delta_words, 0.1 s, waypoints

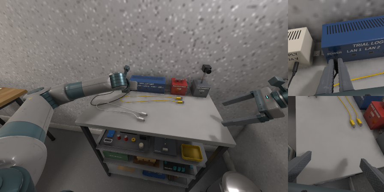R 389 369 364, -53 76 38, 49 -9 87, 128. L -87 404 639, 12 63 77, 99 0 -15, 11. Base. Head 20 36. Camera 452, 0 60 80, 100 0 0

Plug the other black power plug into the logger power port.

R right 0 tipaway 0 L right 1 away 7 cw 1 close 11 B500500500 E499500
